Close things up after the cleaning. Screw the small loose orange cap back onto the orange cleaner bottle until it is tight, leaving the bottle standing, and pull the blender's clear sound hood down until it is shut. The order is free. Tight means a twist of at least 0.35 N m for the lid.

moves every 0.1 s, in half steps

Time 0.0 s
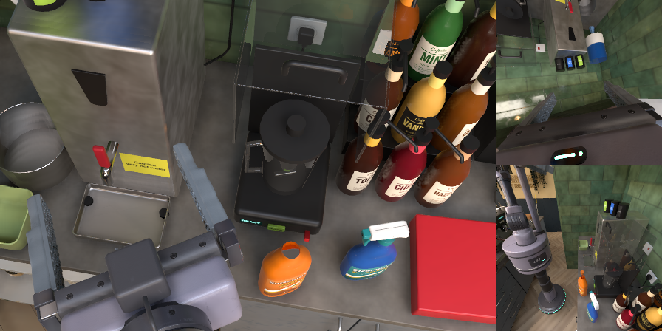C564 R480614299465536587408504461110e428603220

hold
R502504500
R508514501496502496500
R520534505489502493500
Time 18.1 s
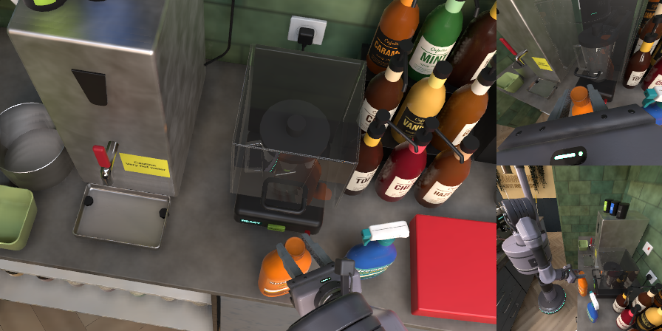C564 R535760334468557575592500539039e532646268

hold
hold
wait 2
R500502500504500502500
R502504500510500503500
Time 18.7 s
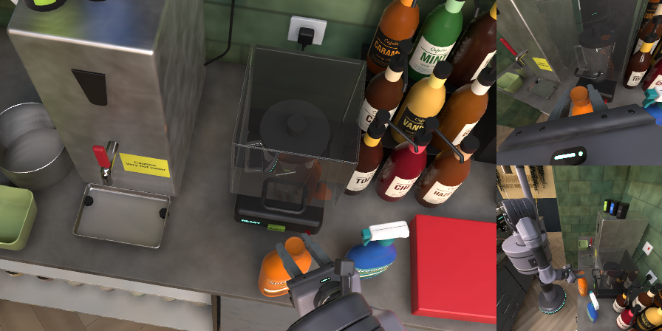C564 R535760334468556576592500539039e532647268

R506506500516500505500
R504506500519500507500
R502506500519500509500
R500506500521500509500
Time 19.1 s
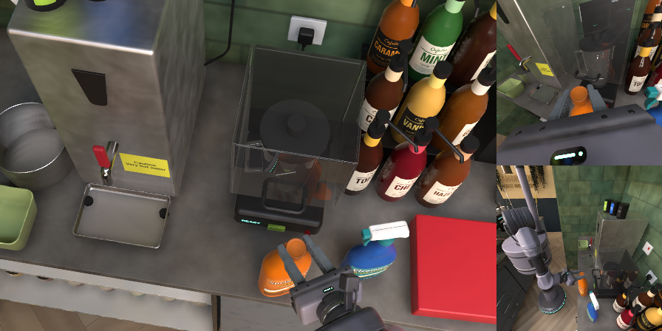C564 R535761334465545582592500539039e537655266

R498504504515500507500
R497504508
R495502510
R495502510
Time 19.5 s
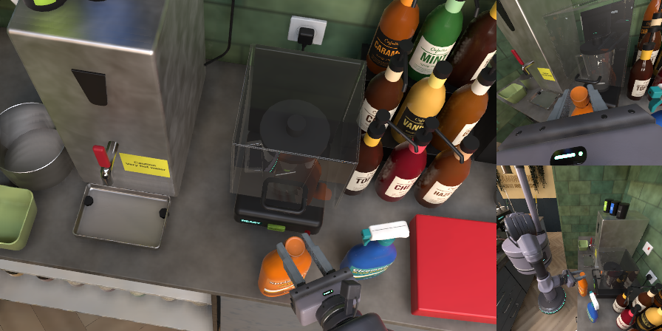C564 R535762335464538585592500539039e538660267

R496504506498500498500
R498508502496500498500
R500510502488500495500
R500512502481500491500
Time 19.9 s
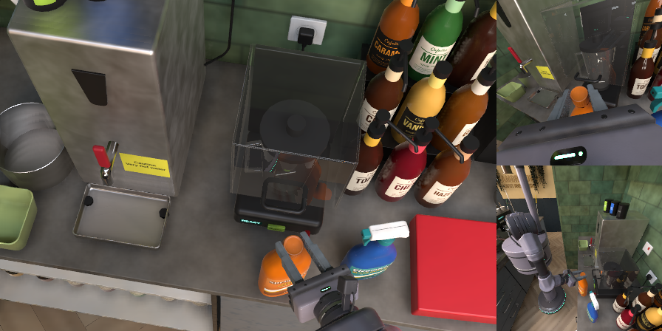C564 R534763336465543583592500539039e537658268

R498512500479500491500
R498512500481500493500
R500510500485500493500
R500510500490500495500
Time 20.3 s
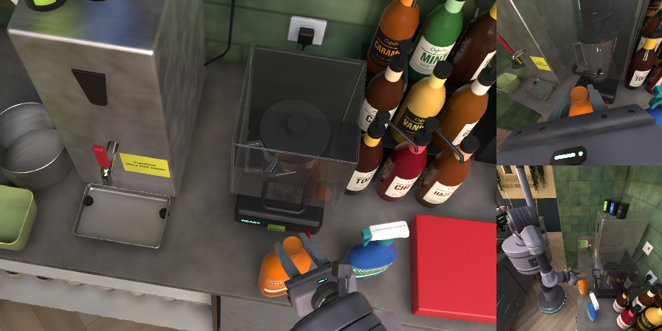C564 R534766336467554577592500539039e534653270

R500506500
hold
hold
R502504502500516500500
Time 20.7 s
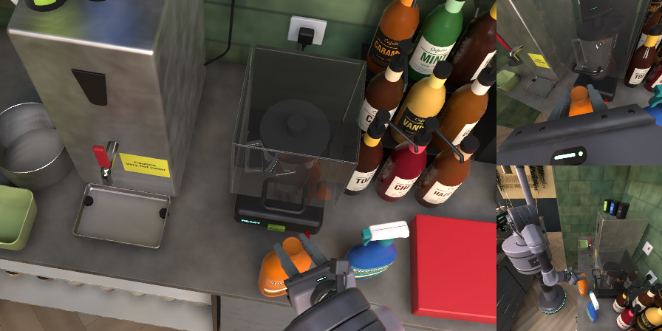C564 R534767336468557576592500539039e533653271

R502506502500532500500
R502504502500538500500
R502504502500538500500
R502504502500536502500
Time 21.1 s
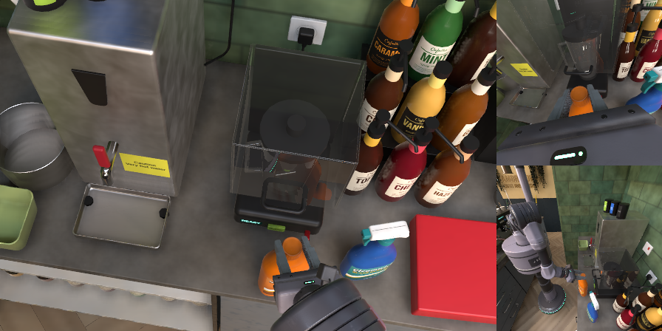C564 R535767336489557581599500514039e531650273

R502504500500536502500
R502504500500538500500
R502504502498538500500
R502504502498538502500
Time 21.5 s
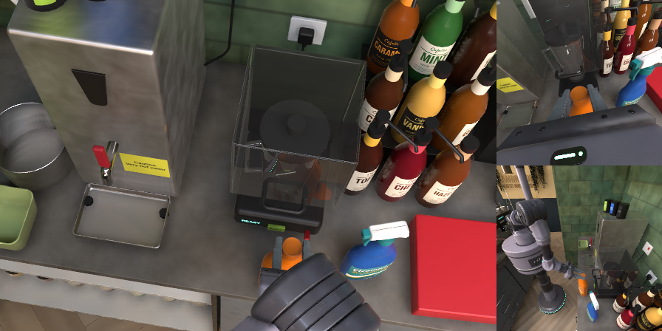C564 R536767336512557581599500486039e526648279

R502504500500538502500
R502504500500538500500
R502504498500538500500
R502504500500538502500
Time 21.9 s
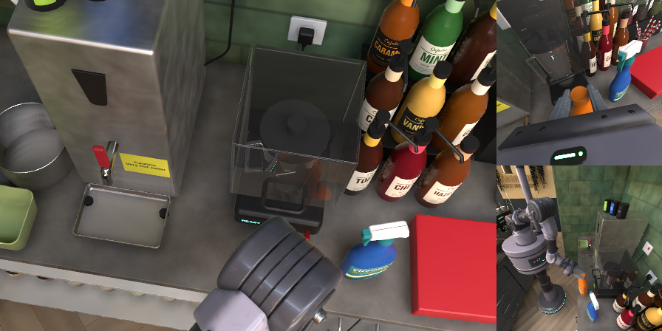C564 R536767336534557575591500459039e517649289

R502504500498540500500
R502504498500540500500
R502504498500538502500
R502506498500538502500
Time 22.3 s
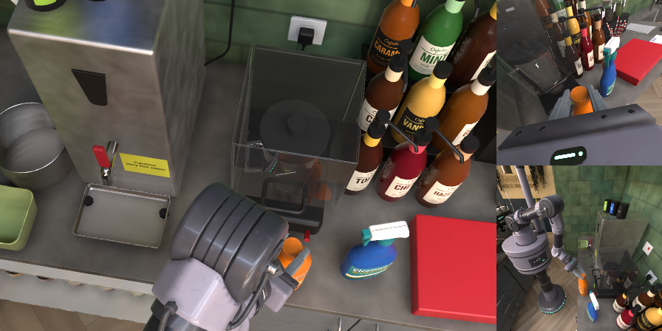C564 R537767336554557562576500435039e504649298

R502506498500540500500
R502504498500540500500
R502504498500540500500
R502504498500538500500
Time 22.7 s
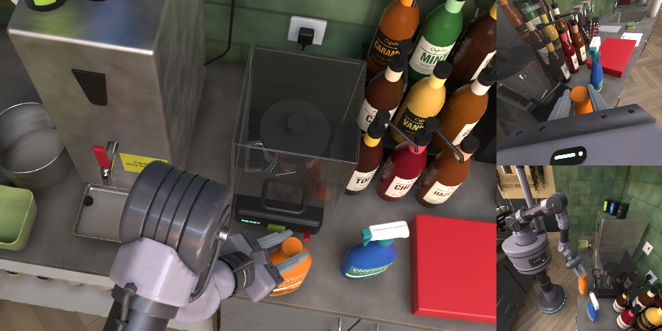C564 R538767335569557544554500416039e490649305

R502504498500538500500
R502504498500538500500
R500504498500538500500
R500504498500538500500
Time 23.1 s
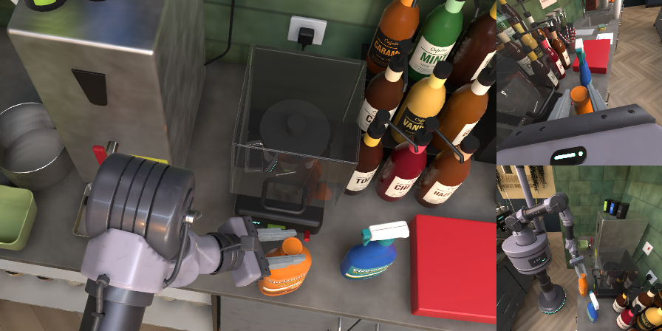C564 R538767334579557523528500404039e481650308

R502504498500538500500
R500504498500538500500
R500504498500536500500
R500506498500522500500
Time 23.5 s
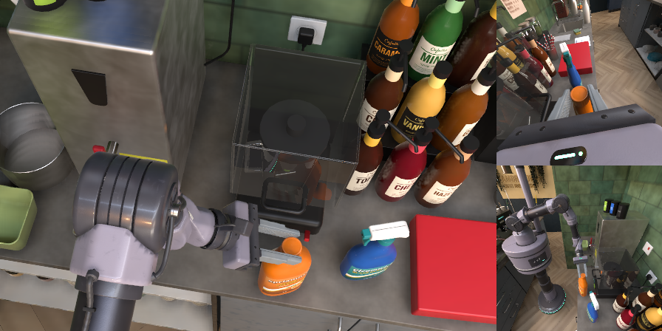C564 R538767334582557500500499400039e477653310

hold
hold
hold
R500498502
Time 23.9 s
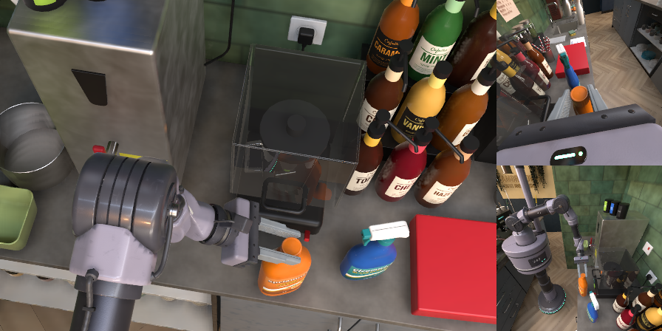C564 R538767334582557497497500400039e477653310

R496490502500500502500
R483486509500492502500
R465482519502484500500
R448488526502478498500
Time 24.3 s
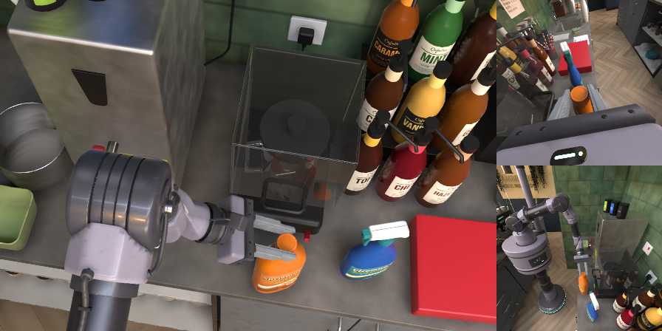C564 R534766336581558503503500400039e475650309

R436490533500472498500
R432492535500470500500
R432494533500470500500
R432496531500468500500
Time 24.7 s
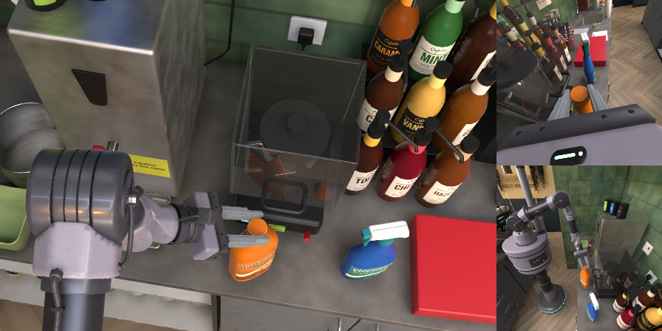C564 R520765343579558520525500403039e465648309

R432496533500468500500
R432496535500470500500
R432496535500470500500
R432496535500468500500
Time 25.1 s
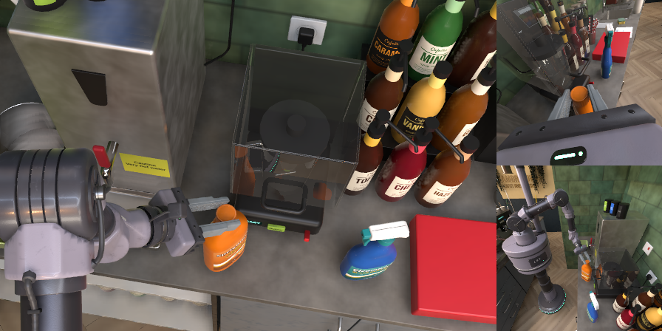C564 R505765351572558538546500411039e457647308

R432496533502468500500
R430496533502468500500
R430496533500468500500
R432496533500468500500
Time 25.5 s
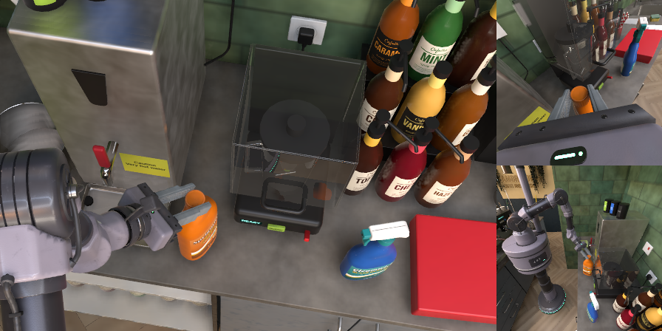C564 R490765358561558554566500425039e450647307

R438498531502472500500
R455502521502480500500
R477508512500488500500
R492508505
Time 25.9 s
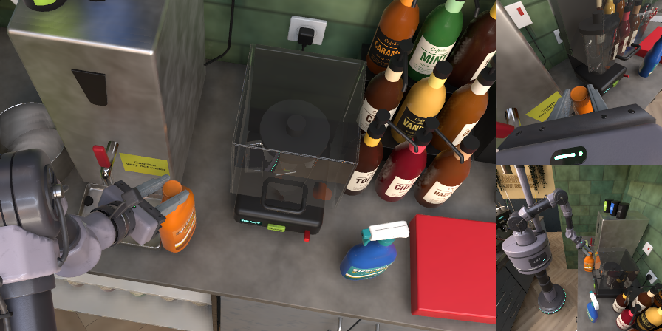C564 R480767363552558563577500436039e447648307

R498504500
R498500498
hold
hold
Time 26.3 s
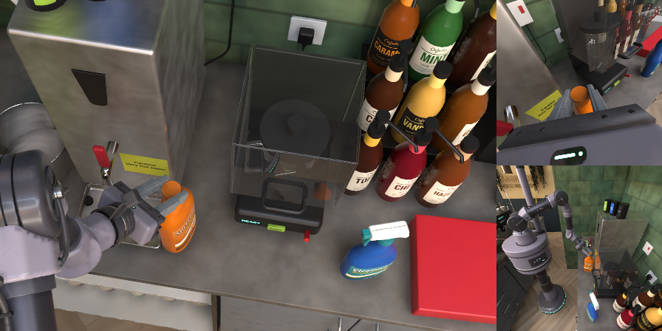C564 R480767363552557563577500436039e447649308

hold
R500500500500510500500
R502500498500518500500
R500500498500522500500
